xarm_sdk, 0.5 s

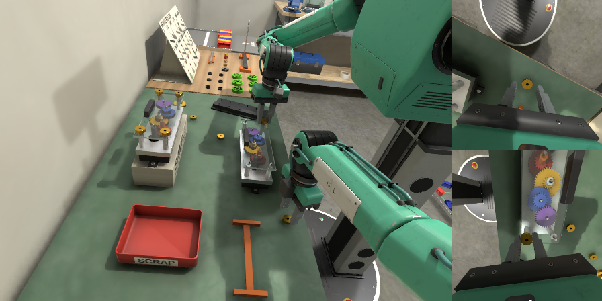R 357 -107 102, 0 0 -100, 98 22 0, 25. L 311 232 39, -1 0 -100, -30 95 0, 42. Base. Camera 519 657 552, -5 -79 -62, -99 -2 10
right.set_servo_cartesian([356.6, -106.8, 102.4, 180.0, 0.2, 102.6])
right.set_gripper_position(193)
left.set_servo_cartesian([310.7, 231.8, 39.2, 179.9, -0.3, -162.5])
left.set_gripper_position(323)
base.move(0.0, 0.0, 0.0)

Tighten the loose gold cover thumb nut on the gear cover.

right.set_servo_cartesian([356.2, -106.0, 102.2, 180.1, 0.3, 103.5])
right.set_gripper_position(278)
left.set_servo_cartesian([310.6, 231.9, 39.1, 179.9, -0.3, -162.5])
base.move(-0.1, -0.1, 0.0)
